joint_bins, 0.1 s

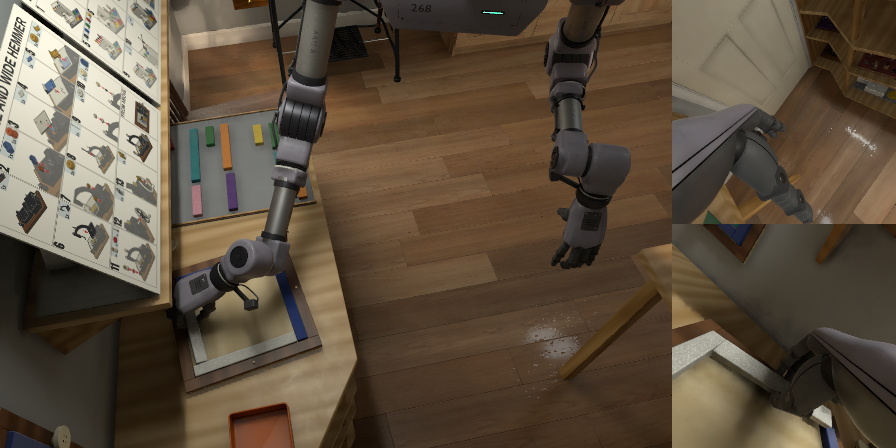R joints 12 11 47 -58 -46 97, 497 -491 839, 11 -30 -95, 48 -82 32, 21, tips 14 28 124, 22 63 126, 5 64 125, -12 41 60, -27 38 55. L joints -32 9 126 6 -80 6, 223 299 915, -38 0 -92, -92 -1 38, 96, tips 15 12 123, 26 -105 124, 5 -106 125, -16 -106 122, -40 -102 103. Torso joints 705. Base. Camera 909 -80 1881, -56 -10 -82, -15 99 -3

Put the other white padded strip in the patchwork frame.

126 129 128 126 133 134 17 128 128 128 128 128 128 128 128 128 128 128 128 128 128 128 128 128 128 128 128 128 255 128 128 128 128 128 128 128 128 128 128 128 128 128 128 128 128 128 128 128
